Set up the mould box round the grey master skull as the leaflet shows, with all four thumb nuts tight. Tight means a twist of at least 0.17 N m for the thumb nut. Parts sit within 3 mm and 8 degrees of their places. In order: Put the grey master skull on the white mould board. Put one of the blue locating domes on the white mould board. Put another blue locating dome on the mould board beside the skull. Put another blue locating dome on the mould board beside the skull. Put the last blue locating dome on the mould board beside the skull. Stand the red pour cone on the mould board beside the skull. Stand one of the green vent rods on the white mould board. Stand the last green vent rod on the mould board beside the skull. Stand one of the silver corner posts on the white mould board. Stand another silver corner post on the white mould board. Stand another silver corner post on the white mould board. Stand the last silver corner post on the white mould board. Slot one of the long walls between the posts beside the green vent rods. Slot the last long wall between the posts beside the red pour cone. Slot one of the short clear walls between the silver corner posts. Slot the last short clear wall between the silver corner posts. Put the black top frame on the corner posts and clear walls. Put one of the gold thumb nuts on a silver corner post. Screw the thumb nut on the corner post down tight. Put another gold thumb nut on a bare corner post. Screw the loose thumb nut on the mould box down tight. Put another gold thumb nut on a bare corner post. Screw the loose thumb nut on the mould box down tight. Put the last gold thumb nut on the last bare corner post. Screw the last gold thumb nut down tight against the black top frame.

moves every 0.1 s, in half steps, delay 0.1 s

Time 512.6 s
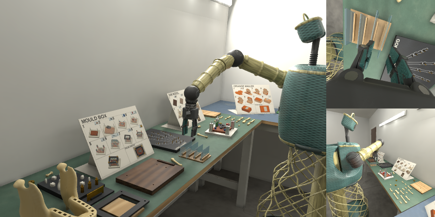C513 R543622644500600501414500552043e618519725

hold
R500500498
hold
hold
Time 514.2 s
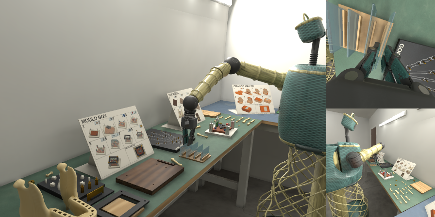C513 R542635644500600500415500553015e615528726

R502500500
hold
hold
hold
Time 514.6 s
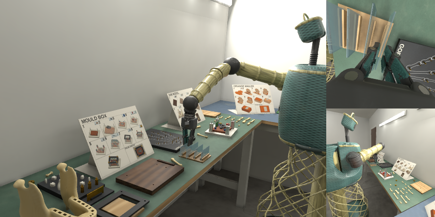C513 R542635644500600500415500553015e615528726

R500498500498500500484
hold
R500500500
hold
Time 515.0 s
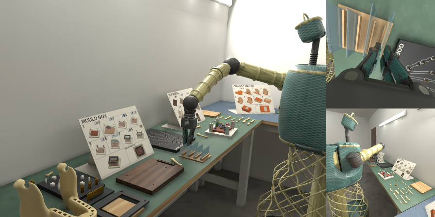C513 R542635644500600499415500553003e615528726

hold
hold
R500492500
R500478500
R502460500
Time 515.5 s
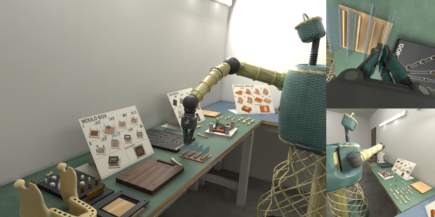C513 R542634644500600499415500553003e615528726

R502444500
R502428502e510464508
R502414506e512458514
R512416526e516448532
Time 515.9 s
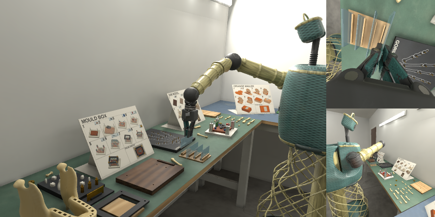C513 R543621644499600500415500553003e617521727

R526426554e522438558
R538446578500498498500e526440578
R545466592e529448590
R549484598500498498500e531458594
